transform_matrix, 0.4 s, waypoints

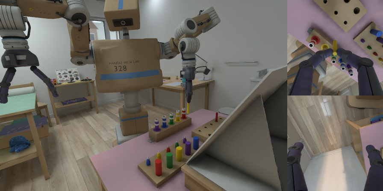R 397 -403 269, 0 0 -100, 0 100 0, 126, tips 0 -74 146, 0 74 147. L 385 203 170, 1 0 -100, 91 -42 1, 5, tips 0 10 146, 0 -11 146. Base. Camera 940 -156 364, -94 25 -25, 27 96 -6
right matrix: -1.000 0.000 -0.003 0.397 0.000 1.000 0.003 -0.403 0.003 0.003 -1.000 0.269; gripper: 0.126; thumb: 0.000 -0.074 0.146; index: 0.000 0.074 0.147
left matrix: 0.415 0.910 0.007 0.385 0.910 -0.415 0.002 0.203 0.005 0.006 -1.000 0.170; gripper: 0.005; thumb: 0.000 0.010 0.146; index: 0.000 -0.011 0.146
base: 0.000 0.000 0.000

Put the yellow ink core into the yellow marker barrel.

right matrix: -1.000 0.000 -0.001 0.398 0.000 1.000 0.002 -0.403 0.001 0.002 -1.000 0.269
left matrix: 0.417 0.909 0.003 0.331 0.909 -0.417 0.003 0.179 0.004 0.002 -1.000 0.181; gripper: 0.000; thumb: 0.000 0.003 0.142; index: 0.000 0.001 0.141
